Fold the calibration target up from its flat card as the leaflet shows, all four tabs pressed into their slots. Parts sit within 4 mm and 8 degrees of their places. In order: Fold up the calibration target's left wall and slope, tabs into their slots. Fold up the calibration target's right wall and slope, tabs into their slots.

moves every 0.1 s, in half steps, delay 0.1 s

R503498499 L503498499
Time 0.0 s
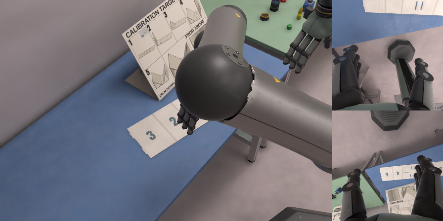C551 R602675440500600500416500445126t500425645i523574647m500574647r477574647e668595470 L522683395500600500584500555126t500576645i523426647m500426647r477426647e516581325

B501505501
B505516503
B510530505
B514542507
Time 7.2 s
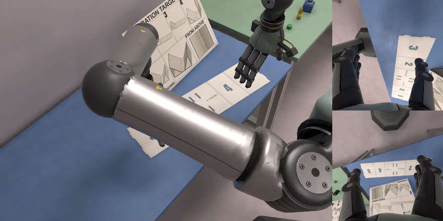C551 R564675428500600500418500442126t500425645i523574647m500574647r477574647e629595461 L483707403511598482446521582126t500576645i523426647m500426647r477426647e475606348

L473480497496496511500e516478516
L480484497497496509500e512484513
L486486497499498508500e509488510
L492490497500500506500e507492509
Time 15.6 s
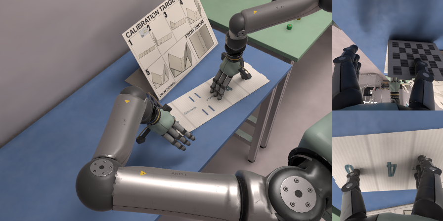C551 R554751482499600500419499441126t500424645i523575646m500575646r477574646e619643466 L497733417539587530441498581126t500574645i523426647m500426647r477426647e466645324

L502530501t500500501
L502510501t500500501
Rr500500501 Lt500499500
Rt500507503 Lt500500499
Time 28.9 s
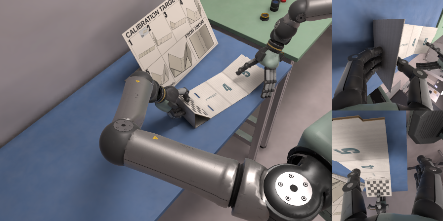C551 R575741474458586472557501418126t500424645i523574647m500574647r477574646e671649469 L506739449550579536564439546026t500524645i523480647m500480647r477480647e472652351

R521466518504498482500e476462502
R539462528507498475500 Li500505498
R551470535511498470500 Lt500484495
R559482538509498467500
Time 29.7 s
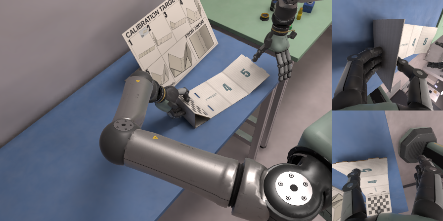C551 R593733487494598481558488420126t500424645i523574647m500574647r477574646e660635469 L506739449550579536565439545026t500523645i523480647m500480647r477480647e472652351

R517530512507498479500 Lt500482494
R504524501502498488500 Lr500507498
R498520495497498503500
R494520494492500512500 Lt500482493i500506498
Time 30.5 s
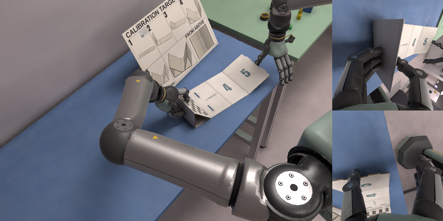C551 R595743489500598480559484421126t500424645i523574647m500574647r477574646e654639470 L506739449550579536565439546026t500523645i523479647m500479647r477479647e472652351

R490474492499500502500
R488466492 Lt500480492
R486460486499498502500 Lm500508498
R483456483501498504500
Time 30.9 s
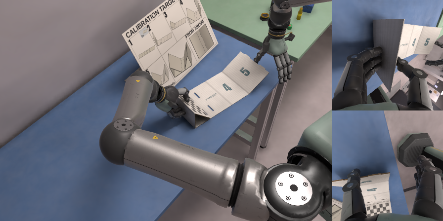C551 R593737488498598480558485420126t500424645i523574647m500574647r477574646e655636470 L506739449550579536565439546026t500523645i523479647m500479647r477479647e472652351

R476452479501500504500 Li500508498
R466448475502500505500 Lt500480492r500509498
R458450468504500508500
R451454464502500511500 Lt500479492
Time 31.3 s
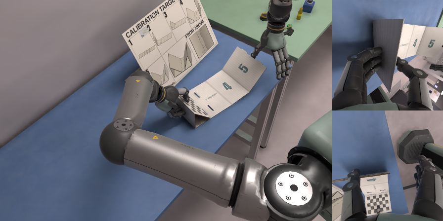C551 R588727484495598482559488420126t500424645i523574647m500574647r477574646e656632469 L506739449550579536565439546026t500523645i523479647m500479647r477479647e472652351

R447464458502500513500 Lm500509498
R444472453502502518500 Li500509498
R443480452501502522500e506502500 Lr500510497
R446488456496502522500t500501500
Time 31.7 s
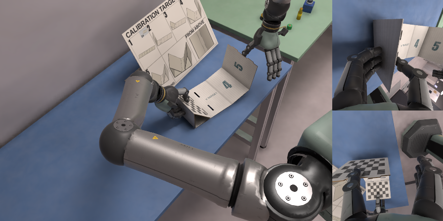C551 R576719475484598484558496419126t500424645i523574647m500574647r477574646e657630468 L506739449550579536564439545025t500522645i523479647m500479647r477479647e472652351

R445500457495502521500 Lm500510497
R450512461493502519500
R470510477495500513500 Li500510497
Lr500511496
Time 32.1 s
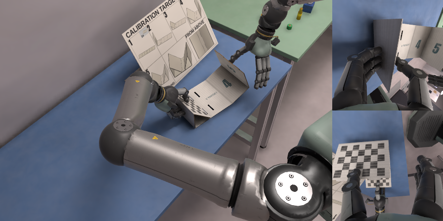C551 R563719466470594482557503418126t500424645i523574647m500574647r477574646e658634469 L506739449550579536564438545025t500522645i523479647m500479647r477479647e472652351

Lt500479492m500511497
hold
R501500498500500500500
Li500511497r500512497
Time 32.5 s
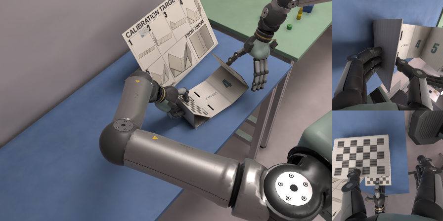C551 R562719465467593481557503418126t500425645i523574647m500574647r477574646e658635469 L506739449550579536564438545025t500522645i523479647m500479647r477479647e472652351

R509510505497500503500
R524528517492500510500
R534544523489498513500 Lm500512497
R534552523490498511500 Lm500512496r500512496
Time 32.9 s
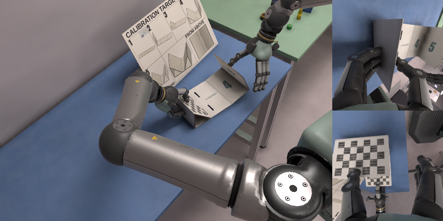C551 R565723467463590478557503418126t500425645i523574647m500574647r477574646e662638469 L506739449550579536564438545025t500522645i523479647m500479647r477479647e472652351

R528550518491498507500t500499500
R523546514492498504500 Lt500478491
R514532507 Li500511496
R505514504t500501500 Lt500477491
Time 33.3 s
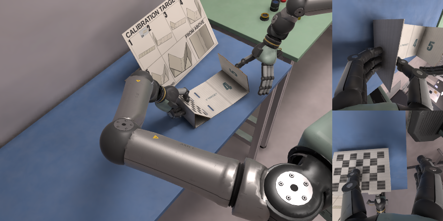C551 R571734471459587471558500418126t500423644i523574647m500574647r477574646e669645469 L506739449550579536565439546025t500523645i523480647m500480647r477480647e472652351

hold
R501498498t500502500
Lt500476490r500512496
R499492496501500503500
R498482493505504504500t500501501
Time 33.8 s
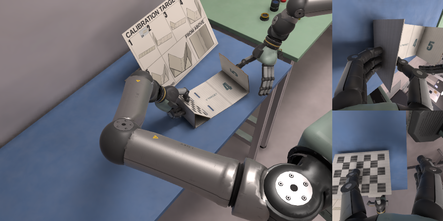C551 R571735472459587472558500418126t500424644i523574647m500574647r477574646e669646469 L506739449550579536565439546025t500523645i523480647m500480647r477480647e472652351

R491474484507506505500t500501501e512488496
R475470474507506505500e496484499
R461470467508504503500t500502501
R452474466508502501500 Lt500476489
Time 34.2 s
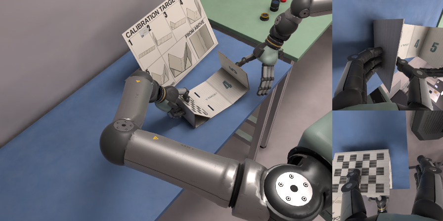C551 R569730469455586477554506416126t500424645i523574647m500574647r477574646e671644468 L506739449550579536565439545025t500523645i523480647m500480647r477480647e472652351

R448482467507502498500
R449488465505500498500
R451496466507494498500t500501501 Lt500476490i500511497m500512496r500513496
R455506465513484500500
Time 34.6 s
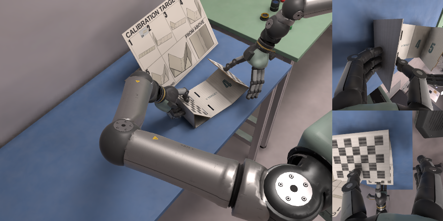C551 R558726462455588483553510416126t500425645i523574647m500574647r477574646e662642470 L506739449550579536565439545025t500522645i523480646m500480647r477480647e472652351

R472514482518464502500
R497520508525438507500e477490500 Lt500475490
R515522535531418513500t500500499e496490499
R523524555531408519500t500499499e504496499
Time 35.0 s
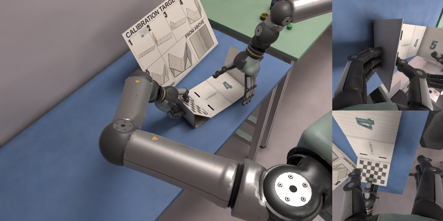C551 R552729458458589483573522435126t500425646i523574647m500574647r477574646e653640470 L506739449550579536565439545025t500522645i523480647m500480647r477480647e472652351

R519522566532404524500t500502499i500497500m500497500r500497500e496502501 Li500512497
R505516570532404528500t500505500i500493500m500493500r500493500e478500501 Lm500513496
R493512561530412530500t500509500i500491500m500491500r500490500e464496500
R483508549525426530500t500510500i500490500m500490500r500490500e463510502
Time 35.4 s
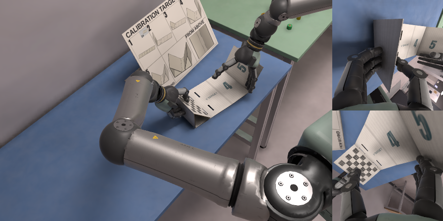C551 R555734472458587474589545506125t500428645i523570647m500571647r477570647e652639470 L506739449550579536565439545025t500522645i523480647m500480647r477480647e472652351

R479504531518446527500t500510500i500490500m500490500r500490500e475526504 Lr500513496
R485502514508472520500t500508500i500490500m500490500r500490500e492524504
R491496501499490515500t500506500i500489500m500490500r500489500 Lt500474490
R495494496496498511500t500506500i500489500m500490500r500489500
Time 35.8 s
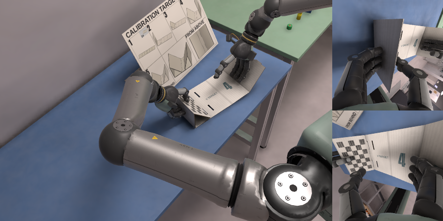C551 R551735480454582467568557546101t500439646i523557647m500558647r477558647e648642471 L506739449550579536565439546025t500522645i523480647m500480647r477480647e472652351

R493494495495500509500t500506499i500489500m500490500r500488500
R492496493495500507500t500507499i500489500m500489500r500488500 Lr500514496
R490494492495500507500t500508500i500490500m500489500r500490500 Lt500474489i500512496
R491492490496500505500t500509500i500496500m500496500r500495500
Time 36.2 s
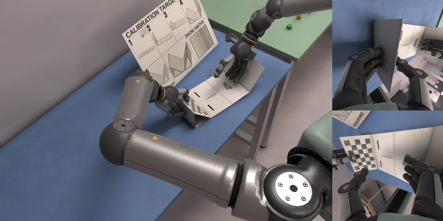C551 R549734479449578464563563545082t500446645i523544647m500546647r477544647e650645471 L506739449550579536565439545025t500522645i523480647m500480647r477480647e472652351

R493492491497500503500t500510500i500497500m500496500r500497500
Rt500510500
Rt500505499i500495499m500495499r500495499
Rt500499500i500499500m500499500r500499500
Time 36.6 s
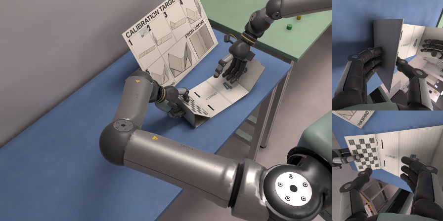C551 R547733478447576462562566544066t500455645i523539647m500539647r477538647e650645471 L506739449550579536565439545025t500522645i523480647m500480647r477480647e472652351

Rt500501500m500499500 Lt500473489
R503492499499504497500t500499500i500506500m500505500r500506500
R509476499498508493500t500496500i500509500m500508500r500509500
R518454498493520483500t500492500i500511500m500511500r500512500
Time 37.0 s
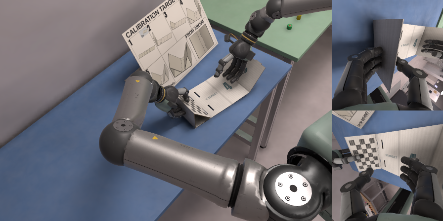C551 R548732478447576462564565542065t500457645i523540647m500539647r477539647e651645471 L506739449550579536565439545025t500522645i523480647m500480647r477480647e472652351

R531428496485538471500t500489500i500511500m500512500r500512500
R546418495477554462500t500488500i500511500m500512500r500512500
R560418498474568455500t500488500i500512500m500512500r500512500 Lt500473489
R571434504470578453500t500487500i500512500m500512500r500512500 Lt500473488
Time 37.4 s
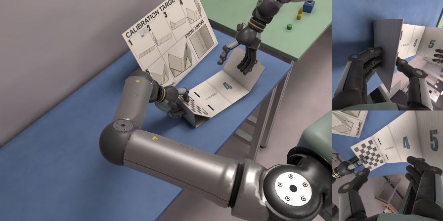C551 R556717477454583468586551509090t500446645i523553647m500554647r477554647e657637470 L506739449550579536565439545025t500522645i523480647m500480647r477480647e472652351

R578452508468584457500t500487500i500512500m500511500r500511500
R579474511466584463500i500511499m500511499r500511499
R579494515464580468500t500490500i500510500m500510500r500509500e539502492 Lr500514495
R578514519467566474500i500508500m500508500r500508500
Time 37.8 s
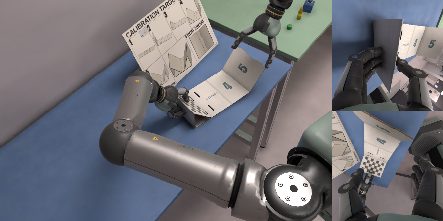C551 R573708479462589473581518444118t500432646i523568647m500568647r477568647e667633467 L506739449550579536565439545025t500522645i523480647m500480647r477480647e472652351

R576534525474546483500t500493499i500504500m500504500 Li500512495
R569556526482528491500
R559574521487514500500
R540582514492506504500t500499500 Li500512496
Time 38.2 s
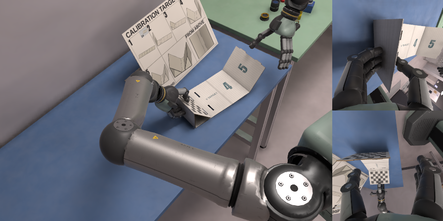C551 R588717485462587469560498420126t500425645i523574647m500574647r477574647e677638466 L506739449550579536565439545025t500522645i523480646m500480647r477480647e472652351

R511576500495500507500 L503504497m500513495
R485558488495500507500 Lr500515495
R476534485496500505500 Lt500472487
R472508482501500504500
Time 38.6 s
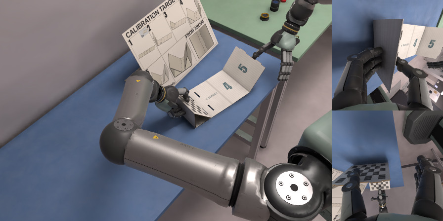C551 R589732485458584465559496420126t500424645i523574647m500574647r477574647e679646466 L506739449550579536565439546024t500522645i523480646m500480646r477480647e472652351

R471492479503502503500
R468484476504502501500 Lm500514496
R461480472504502499500 Li500512497
R458492468504502499500e475492506
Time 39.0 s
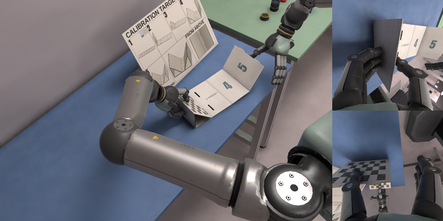C551 R583731480457584467558499419126t500424645i523574647m500574647r477574647e677647467 L506739449550579536565439545024t500522645i523480646m500480646r477480647e472652351

R460518469505502498500
R470540477501500498500
R482548485496498501500
R495546496494496500500
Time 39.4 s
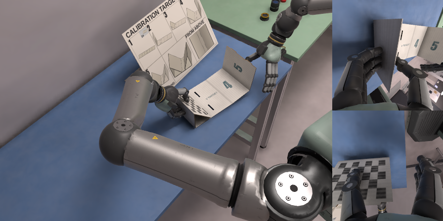C551 R575736475458585469558499419126t500424645i523574647m500574647r477574647e672648468 L506739449550579536565439545024t500522645i523480647m500480647r477480647e472652351

R502540501494496500500
R502528501496496501500 Lr500515494
hold
R501500498
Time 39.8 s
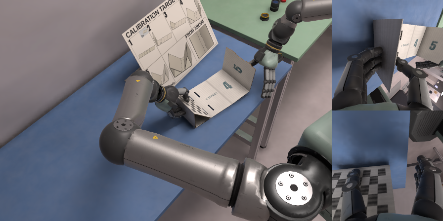C551 R575744475458584464560496420126t500424645i523574647m500574647r477574647e668652470 L506739449549579536565439546024t500522645i523480647m500480647r477480647e472652351

R501498498500500500500
hold
Lm500514495
Rt500501501
R508496503
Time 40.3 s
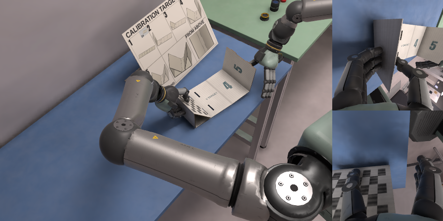C551 R575744475458584464560496420126t500424645i523574647m500574647r477574647e668652470 L506739449549579536565439546024t500522645i523480647m500480647r477480646e472652351

R518490510497500503500
R519486511499500504500t500501500
R515484505501500503500 Lr500516495
R503484497504502501500
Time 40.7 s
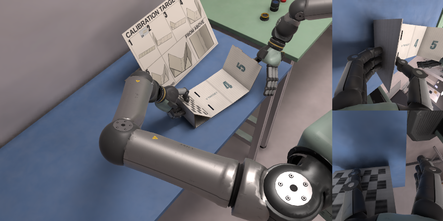C551 R578742477457583464560496420126t500425646i523574647m500574647r477574647e671652469 L506739449550579536565439545024t500522645i523480647m500480647r477480646e472652351

R489484490506502500500
R479484480507504498500
R473484476510504497500t500499500
R466480471511504498500
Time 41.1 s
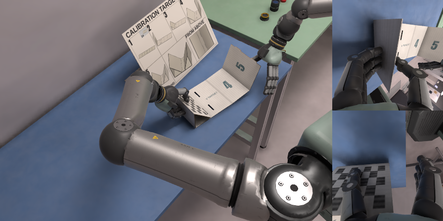C551 R576739475456584468558499419126t500425645i523574647m500574647r477574647e673650468 L506739449550579536565439545024t500522645i523480647m500480647r477480646e472652351

R462474470513506500500
R459472471512506502500e480482503
R456470470509504503500
R456474468508502501500t500501500 Lt500473488i500513496m500515495
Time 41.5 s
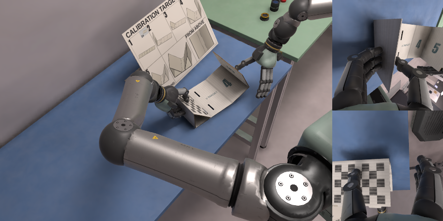C551 R568734470455587478554507416126t500424645i523574647m500574647r477574647e671648469 L506739449550579536565439546024t500521645i523480647m500480647r477480647e472652351

R464482470507502498500
R472486477
R483492483503500497500
R494496492t500501500
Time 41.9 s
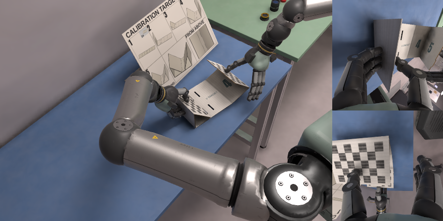C551 R560729464455588483552511416126t500424645i523574647m500574647r477574647e665645470 L506739449550579536565439545024t500522645i523480647m500480647r477480647e472652351

hold
hold
hold
hold
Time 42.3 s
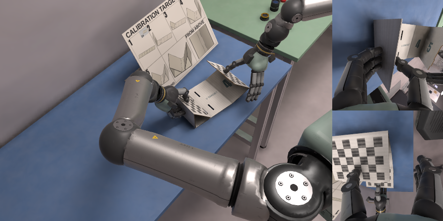C551 R559729463456588484552511416126t500424645i523574647m500574647r477574647e663645470 L506739449550579536565439545024t500522645i523480647m500480647r477480647e472652351

R507504505504484501500
R514508514511466504500
R525518530523444508500
R531528545531424513500t500503501i500498500m500498500r500498500
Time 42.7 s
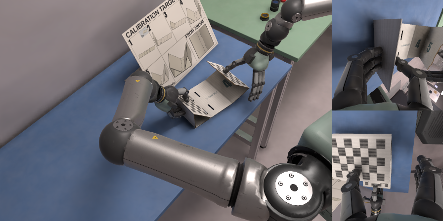C551 R561730464457588482562515423126t500424645i523574647m500574647r477574647e664645470 L506739449550579536565439545024t500522645i523480647m500480647r477480647e472652351

R524528557534414518500t500506501i500495500m500495500r500495500e494492500
R515524567535406521500t500509500i500492500m500492500r500492500 Lt500473489
R498518565534404523500t500511500i500491500m500490500r500490500
R486514557531410526500t500510500i500490500m500490500r500490500 Li500513496
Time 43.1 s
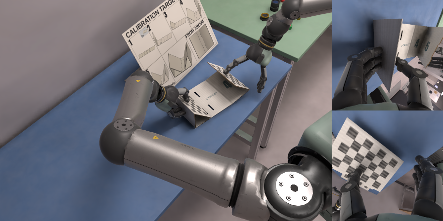C551 R566736477458588477590538481122t500429645i523568647m500568647r477569647e663643470 L506739449550579536565439546024t500522645i523480647m500480647r477480647e472652351

R480512544528420529500t500509500i500490500m500490500r500490500
R479510531522436529500i500490499m500490499r500490499
R482506515510462525500t500506499i500490499m500490499r500490499e480524503 Lt500472488
R487504502499484521500t500507500i500490500m500490500r500490500e501530504
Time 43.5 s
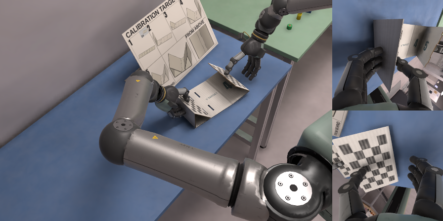C551 R562739487456584469574554541099t500440645i523556647m500556647r477556647e654644471 L506739449550579536565439546024t500523646i523481647m500481646r477481647e472652351

R491504495492496516500t500508500i500495500m500495500r500495500e506532502
R494502494490498516500t500509500i500496500m500496500r500496500 Lt500472487i500512496
R496502492491500514500t500502500i500499500m500499500r500499500
R498502495492502510500t500507500i500493500m500493500r500493500 Lm500514495
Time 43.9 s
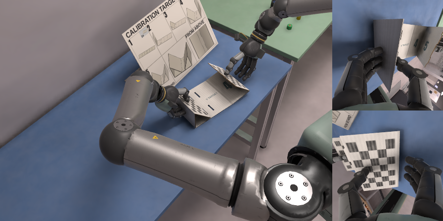C551 R560740487448576462562565544083t500447645i523547646m500547646r477548647e655650471 L506739449550579536565439545024t500523645i523481647m500481646r477481647e472652351

R499502496496500505500t500520499i500487500m500487500r500487500
Rt500534495i500481498m500481498r500481498 Lr500515495
Rt500500499i500504500m500504500r500504500
Rt500489500
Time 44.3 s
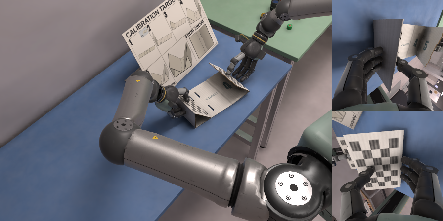C551 R559740486444572459558570542055t500463645i523536646m500535646r477536646e657652471 L506739449550579536565439546024t500522645i523480647m500481646r477481647e472652351

Rt500479501
Rt500484500 Lm500513495
Rt500489500 Lt500471486i500511496
Rt500492499i500502500m500502500r500502500
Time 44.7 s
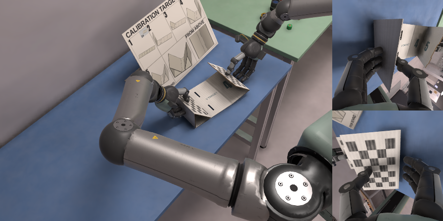C551 R559740486444572459558569542075t500452645i523545647m500544647r477545647e657652471 L506739449550579536565439546024t500522645i523480647m500480646r477480647e472652351

Rt500493499i500503500m500503500r500503500 Lr500514494
R501500498499500502500t500501500i500498500m500498500r500498500 Lr500514495
R504502501496500505500t500509501i500495500m500495500r500495500
R508504503495500509500t500514501 Lt500472487m500514496r500515495
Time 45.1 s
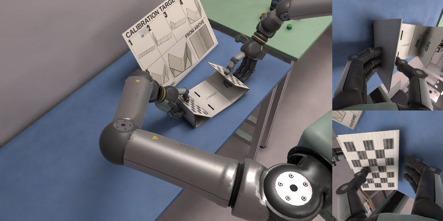C551 R559740486444571459558570542084t500445644i523546647m500546647r477546647e657653471 L506739449550579536565439545024t500522645i523480646m500480646r477480646e472652351

R506506502494500511500t500514500i500495500m500495500r500495500
R502510501492500512500t500503500i500499500m500499500r500499500
R498510495491500514500t500512499i500493499m500493499r500493499
R494510492491500514500t500525495i500485498m500485498r500485498
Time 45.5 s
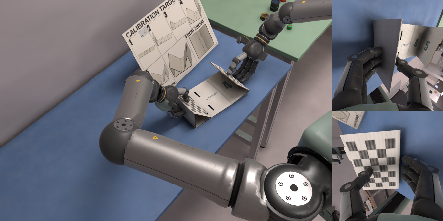C551 R560742487438565455552576538066t500457645i523541647m500541647r477541647e659657471 L506739449550579536565439546024t500522645i523480646m500480646r477480646e472652351

R491506490488500515500t500528494i500484498m500484498r500484498
R487502489488500515500t500495501i500504501m500504501r500504501
R485496488494502511500t500483503i500511502m500511502r500511502
R484488486t500477503
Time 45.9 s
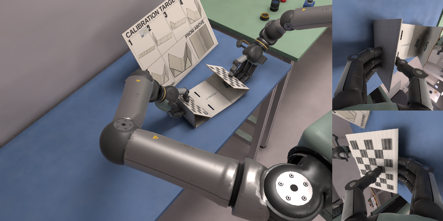C551 R558743485432554450544584531036t500476642i523529645m500529645r477529645e660664471 L506739449550579536565439546024t500522645i523480646m500480646r477480646e472652351

R484482486503500497500t500483501i500504500m500505500r500504500
R481478487508500488500t500489500m500501499
R477478481514500479500 Li500512497
R476480479518500472500t500506500i500497500m500497500r500497500 Lt500473488
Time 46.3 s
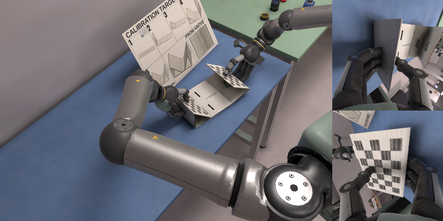C551 R554740483433556452545583533069t500453645i523540647m500540647r477540647e659661471 L506739449550579536565439546024t500521645i523480646m500480647r477480646e472652351

R474480478521500469500t500521498i500491499m500491499r500491499
R477482481521500471500t500533494i500485498m500485498r500485498
R486488486512498483500t500532492i500484497m500484497r500484497 Li500513496
R496496494t500519495m500488498r500487498
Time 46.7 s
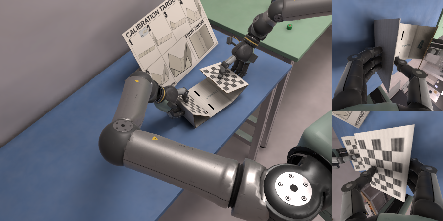C551 R549736479446575461561566543050t500467644i523534646m500534646r477534646e652650472 L506739449550579536564438545023t500521644i523479647m500480647r477480647e472652350

R501500498501500498500t500507499i500489499m500489499r500489499
Rt500497503i500493501m500493501r500493501 L506506500t500474489m500515495
Rt500495503i500495501m500496501 Lr500516495
Rt500496503m500497501
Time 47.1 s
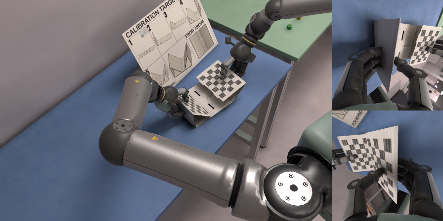C551 R549736479449577463563564545025t500481641i523523645m500523645r477523645e650649472 L506739449550579536564438545023t500521644i523480647m500480647r477480647e472652350

Rt500496502i500498500m500498500r500498500
Rt500496501i500499500m500499500r500499500 Lt500475490
Rt500497501
Ri500501500m500501500r500501500
